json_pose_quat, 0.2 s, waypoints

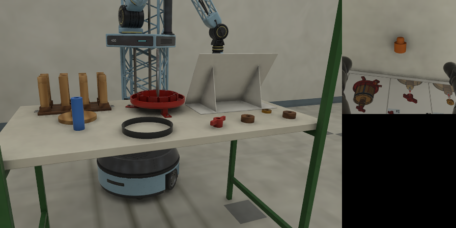R 137 601 827, -3 2 -100, -77 64 3, 148, tips 0 -88 176, 30 124 157, 0 84 178, -30 125 157. Base. Camera 1555 971 1063, -87 -40 -28, -42 91 2
{"arm": {"position": [0.137, 0.601, 0.827], "rotation": [0.008, 0.426, -0.904, -0.013], "gripper": 0.148, "thumb": [0.000, -0.088, 0.176], "index": [0.030, 0.124, 0.157], "middle": [0.000, 0.084, 0.178], "ring": [-0.030, 0.125, 0.157]}, "base": [0.000, 0.000, 0.000]}

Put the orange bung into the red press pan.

{"arm": {"position": [0.138, 0.601, 0.820], "gripper": 0.131, "thumb": [0.000, -0.077, 0.176], "index": [0.030, 0.125, 0.157], "middle": [0.000, 0.074, 0.178]}}
